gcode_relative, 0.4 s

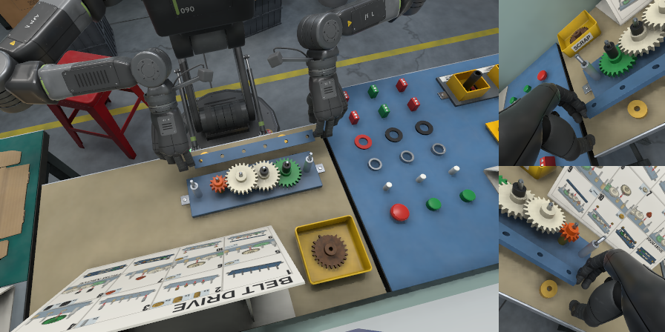R 456 -121 49, -4 0 -100, 100 -5 -4, 24, tips 15 27 124, 24 66 125, 6 67 125, -10 40 66, -21 39 59. L 453 208 50, -4 0 -100, -100 -5 4, 25, tips 15 -26 124, 23 -67 125, 6 -67 125, -10 -40 66, -21 -39 59. Base. Camera 838 -23 673, -45 6 -89, 23 97 -5

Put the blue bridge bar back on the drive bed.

T1 G91 G1 X3.7 Y-2.5 Z28.4 A-0.2 B-3.6 C-0.2 S25.3
T1 M100 (index) 0.2 1.2 0.9
T2 G91 G1 X3.4 Y-1.5 Z28.4 A0.0 B-3.5 C-0.2 S25.9
T2 M100 (index) 0.8 -0.1 0.9
